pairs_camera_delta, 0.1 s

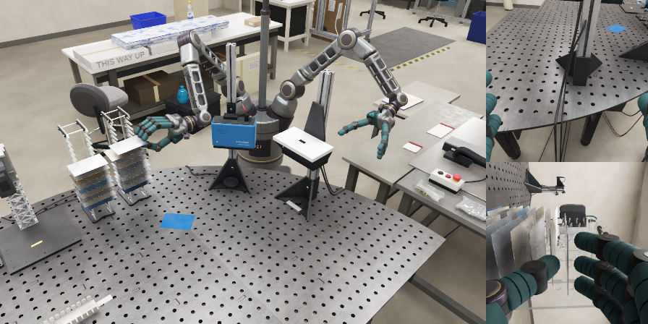R -481 -111 1756, -76 34 -55, 3 -83 -56, 19, tips 0 -25 232, 37 23 234, 0 23 234, -37 23 235. L 630 -111 1921, -69 67 -29, -68 -46 57, 202, tips 0 120 232, 37 -117 234, 0 -117 234, -37 -117 234. Camera 1276, 0 -81 -58

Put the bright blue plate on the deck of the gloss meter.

R: position x=+10 y=-5 z=+7 grip=+1 thumb thumb_x=+0 thumb_y=-1 thumb_z=+0 index index_x=+0 index_y=+1 index_z=+0 middle middle_x=+0 middle_y=+0 middle_z=+0 ring ring_x=+0 ring_y=+0 ring_z=-1 | L: rotation rx=-0.1 ry=+0.0 rz=+0.0
